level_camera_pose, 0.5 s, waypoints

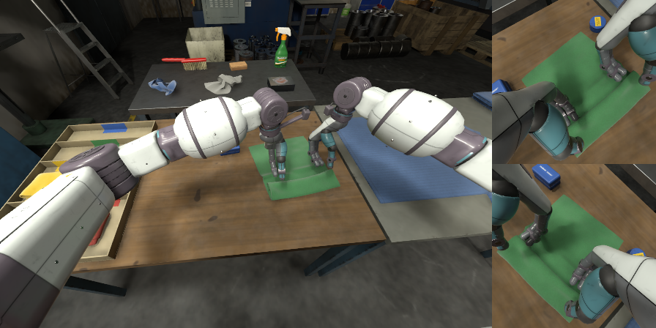R 291 532 446, 17 76 -63, -39 64 67, 33, tips 21 31 153, 30 85 154, 6 85 155. L 123 533 400, 17 76 -63, -1 -64 -77, 34, tips 21 -31 153, 30 -85 154, 6 -85 155. Base. Head -6 50. Camera 1408, 0 77 64, 100 0 0
R573633362517576437461564567033t500500500i500500500m500500500 L531633350517576437499436423034t500500500i500500500m500500500 B500500500 E500500

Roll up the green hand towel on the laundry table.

R574630356509594466456534583044t501494500i500506500m500505500 L532631345509593466504465406044t500505500i500495500m500495500
